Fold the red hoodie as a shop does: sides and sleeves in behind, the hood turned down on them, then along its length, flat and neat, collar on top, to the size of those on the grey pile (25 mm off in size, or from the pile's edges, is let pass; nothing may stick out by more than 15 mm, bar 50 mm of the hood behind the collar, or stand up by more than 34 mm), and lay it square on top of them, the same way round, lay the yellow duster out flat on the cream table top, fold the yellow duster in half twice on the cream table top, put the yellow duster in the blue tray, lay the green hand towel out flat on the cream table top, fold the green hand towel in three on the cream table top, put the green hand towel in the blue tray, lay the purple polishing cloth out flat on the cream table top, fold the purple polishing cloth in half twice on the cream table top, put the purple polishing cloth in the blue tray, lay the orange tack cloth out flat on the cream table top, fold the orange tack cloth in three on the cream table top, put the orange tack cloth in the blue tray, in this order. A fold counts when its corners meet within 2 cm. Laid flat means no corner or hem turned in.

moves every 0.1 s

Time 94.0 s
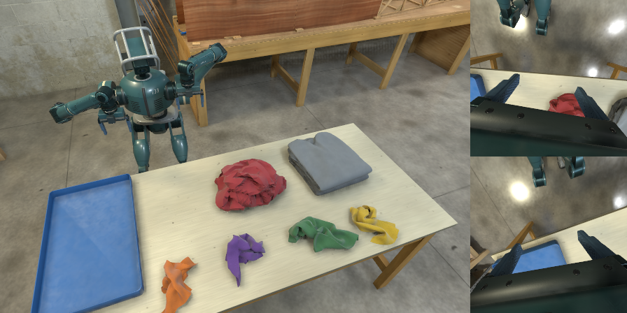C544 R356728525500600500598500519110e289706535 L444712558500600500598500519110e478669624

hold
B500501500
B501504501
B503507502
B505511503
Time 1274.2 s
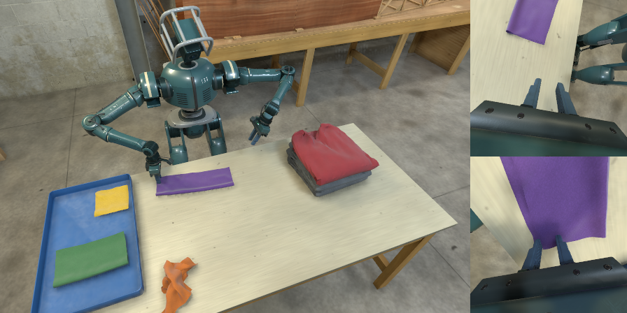C544 R402784495501600497513497401028e332712519 L523754537456588485470500595030e574697614

R500501500
R500502500
R500503500
R500503500
R500503500
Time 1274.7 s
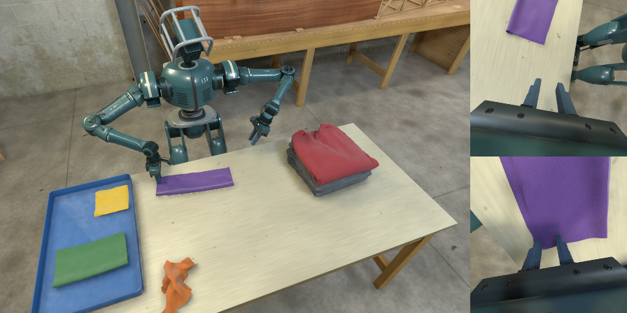C544 R402784494501600497513497401028e332712519 L523754537456588485470501595030e574697614

hold
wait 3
R500503500499500500494
R500503499
R500503497500500500496
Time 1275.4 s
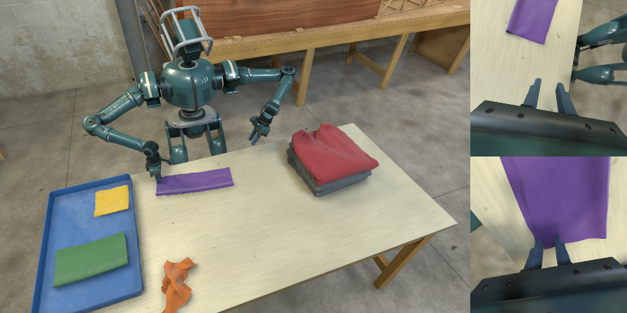C544 R402784495501600496513496401023e332712519 L523754537456588485470501595030e574697614

R500502496
R500502497499500500495
R500503497
R500502497499500500496
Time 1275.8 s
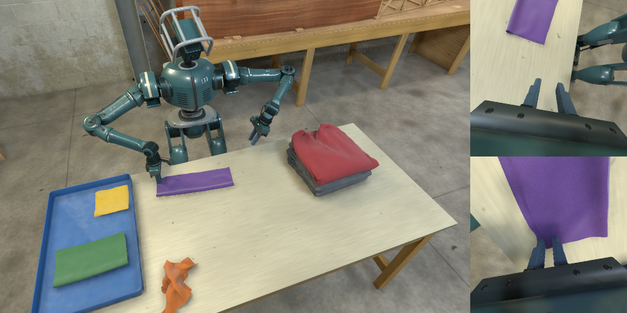C544 R403784494501600496514496401015e333712519 L523754537456588485470500595030e574697614

R500502497
R500503496499500500497
hold
R499502497500501500497
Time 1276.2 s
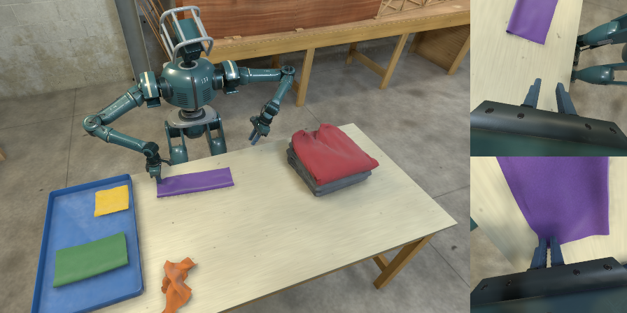C544 R403784493501600495514495401008e333712518 L523754537456588485470501595030e574697614

R499503496
R500503497499500500495
R500502498
hold
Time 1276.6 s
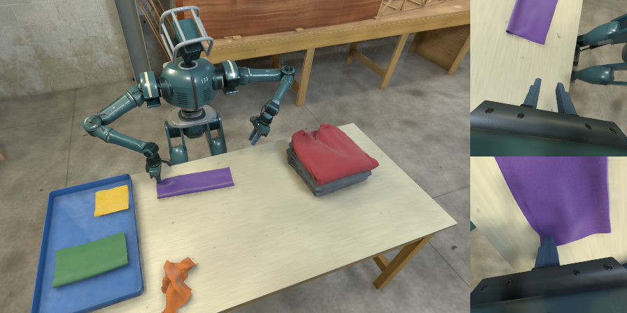C544 R403784492501600495514495401000e333712518 L523754537456588485470501595030e574697614

hold
R500503499
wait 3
R499499500
R499496500
R500493500
